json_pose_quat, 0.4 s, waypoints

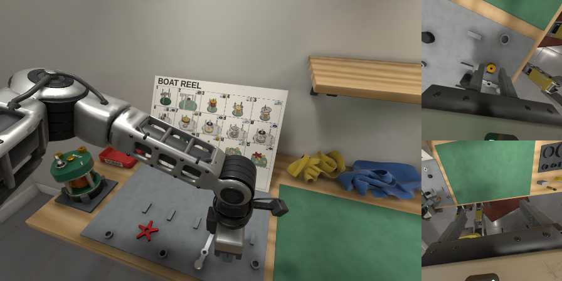R 370 -330 363, 0 0 -100, 0 -100 0, 110. L 354 33 36, 0 0 -100, -100 -6 0, 30. Base. Head 13 36. Camera 125 20 480, 79 18 -58, 23 -97 0
{"right": {"position": [0.370, -0.330, 0.363], "rotation": [0.000, 1.000, 0.000, 0.000], "gripper": 0.110}, "left": {"position": [0.354, 0.033, 0.036], "rotation": [0.001, -0.727, 0.687, -0.001], "gripper": 0.030}, "base": [0.000, 0.000, 0.000], "head": [0.229, 0.621]}

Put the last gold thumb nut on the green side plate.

{"left": {"position": [0.355, 0.034, 0.015], "rotation": [0.001, -0.727, 0.687, -0.002]}}
